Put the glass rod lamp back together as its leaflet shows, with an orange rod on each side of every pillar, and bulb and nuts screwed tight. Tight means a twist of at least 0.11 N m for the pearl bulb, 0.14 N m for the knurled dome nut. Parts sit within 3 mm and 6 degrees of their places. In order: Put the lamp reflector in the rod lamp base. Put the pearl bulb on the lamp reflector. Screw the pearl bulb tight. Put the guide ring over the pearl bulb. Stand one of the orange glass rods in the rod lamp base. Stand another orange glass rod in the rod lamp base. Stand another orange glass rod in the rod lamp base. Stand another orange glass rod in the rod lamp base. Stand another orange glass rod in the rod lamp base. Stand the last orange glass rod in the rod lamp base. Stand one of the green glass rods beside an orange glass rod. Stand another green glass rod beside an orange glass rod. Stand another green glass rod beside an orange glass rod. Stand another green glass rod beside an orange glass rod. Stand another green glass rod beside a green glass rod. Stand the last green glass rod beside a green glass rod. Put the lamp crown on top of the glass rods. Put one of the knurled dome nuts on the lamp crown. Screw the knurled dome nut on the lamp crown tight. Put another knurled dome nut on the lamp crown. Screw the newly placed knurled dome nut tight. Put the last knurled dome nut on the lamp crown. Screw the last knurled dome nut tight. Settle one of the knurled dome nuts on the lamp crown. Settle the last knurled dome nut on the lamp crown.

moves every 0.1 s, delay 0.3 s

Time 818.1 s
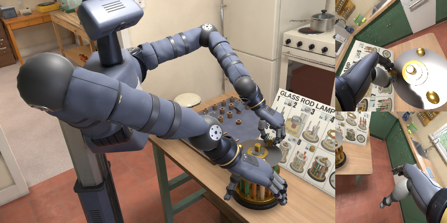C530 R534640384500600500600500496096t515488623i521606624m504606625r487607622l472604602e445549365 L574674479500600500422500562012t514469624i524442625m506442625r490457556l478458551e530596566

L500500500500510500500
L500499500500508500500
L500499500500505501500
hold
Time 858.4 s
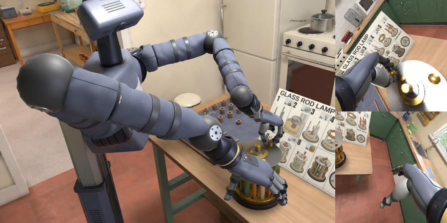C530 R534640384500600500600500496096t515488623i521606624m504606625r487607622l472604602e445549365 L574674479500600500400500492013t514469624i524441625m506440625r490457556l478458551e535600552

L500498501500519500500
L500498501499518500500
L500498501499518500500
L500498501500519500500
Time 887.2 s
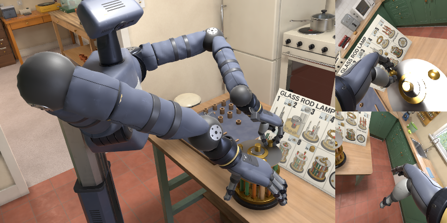C530 R534640384500600500600500496096t515488623i521606624m504606625r487607622l472604602e445549365 L574675479500600501400500499013t515469624i524441625m506441625r490457556l478458551e534598553

L501499501500519501500
L501499501500518500500
L501499501500518500500
L501499501500519500500
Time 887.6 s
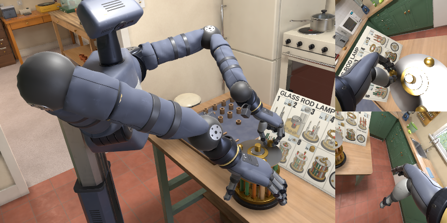C530 R534640384500600500600500496096t515488623i521606624m504606625r487607622l472604602e445549365 L574675479500600500405500531012t515469624i524441625m506441625r490457556l478458551e532597561

L501499500499519500500
L501499500500518501500
L501500501500517501500
L501499501500516500500
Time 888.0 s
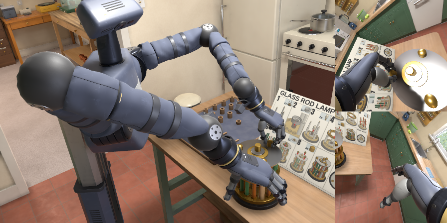C530 R534640384500600500600500496096t515488623i521606624m504606625r487607622l472604602e445549365 L574675479501600500418500557012t515469624i524441625m506441625r490457556l478458551e531596565

L500499501500513500500
L500499500500510500500
L501499500499507500500
L501499500499505500500
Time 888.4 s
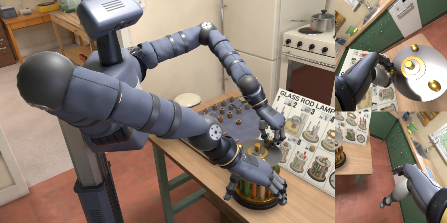C530 R534640384500600500600500496096t515488623i521606624m504606625r487607622l472604602e445549365 L574675479500600500434500576012t515469624i524441625m506441625r490457556l478458551e530595566

L501499500500502500500
hold
hold
Lt499492498i499502499m500505498
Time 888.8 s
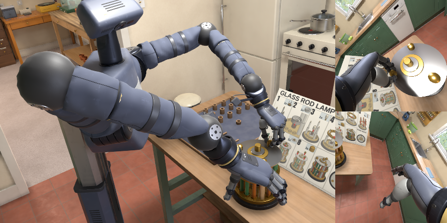C530 R534640384500600500600500496096t515488623i521606624m504606625r487607622l472604602e445549365 L574675479500600499442501582012t515469624i524442625m506441625r490457556l478458551e530595567

Lt500499500i500499500m500500501
Lt500501500i500498500m500498500
Lt500502500i500497500m500497500
Lt499503499i500496500m500496499
Lt500506500i500492500m500492500r500501502l500501501
Lt500506500r500503503l501503503
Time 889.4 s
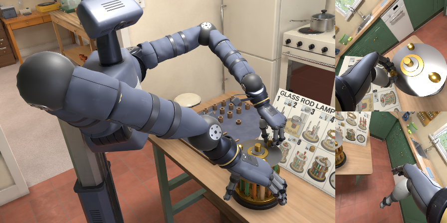C530 R534640384500600500600500496096t515488623i521606624m504606625r487607622l472604602e445549365 L575674479500600500442500582017t515471625i525439625m506439625r490457556l478458551e530595567

Lt500503500i499495500r500502506l500501504
Lt500499500r500501504l500501503
Lr500500503l500499504
Lr500500502l501501505
